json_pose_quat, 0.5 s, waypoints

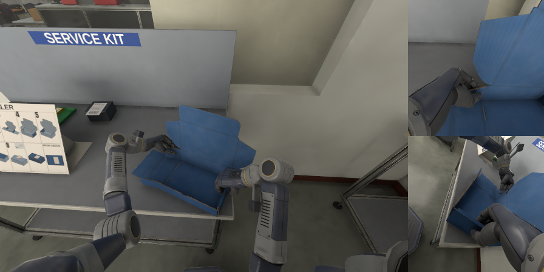R 385 -96 899, 0 2 -100, 45 89 2, 4, tips 15 39 122, 18 58 124, 4 58 124, -13 59 120, -28 58 109. L 592 110 902, -23 -73 -64, -95 30 1, 0, tips 16 -42 124, 22 -54 125, 4 -54 124, -12 -52 121, -28 -51 109. Base. Camera 113 -4 1475, 71 -3 -71, -5 -100 0
{"right": {"position": [0.385, -0.096, 0.899], "rotation": [0.000, 0.233, 0.972, 0.009], "gripper": 0.004, "thumb": [0.015, 0.039, 0.122], "index": [0.018, 0.058, 0.124], "middle": [0.004, 0.058, 0.124], "ring": [-0.013, 0.059, 0.120], "little": [-0.028, 0.058, 0.109]}, "left": {"position": [0.592, 0.110, 0.902], "rotation": [0.342, 0.538, -0.729, 0.248], "gripper": 0.000, "thumb": [0.016, -0.042, 0.124], "index": [0.022, -0.054, 0.125], "middle": [0.004, -0.054, 0.124], "ring": [-0.012, -0.052, 0.121], "little": [-0.028, -0.051, 0.109]}, "base": [0.000, 0.000, 0.000]}

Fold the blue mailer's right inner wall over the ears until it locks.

{"right": {"position": [0.386, -0.096, 0.896], "rotation": [-0.004, 0.237, 0.971, -0.008], "gripper": 0.000, "thumb": [0.019, 0.070, 0.107], "index": [0.020, 0.040, 0.117], "middle": [0.005, 0.050, 0.121], "ring": [-0.012, 0.056, 0.119], "little": [-0.027, 0.056, 0.109]}, "left": {"position": [0.590, 0.110, 0.894], "rotation": [0.344, 0.541, -0.728, 0.242], "thumb": [0.009, -0.070, 0.109], "index": [0.019, -0.035, 0.116], "middle": [0.004, -0.047, 0.121], "ring": [-0.012, -0.049, 0.120], "little": [-0.026, -0.050, 0.108]}}
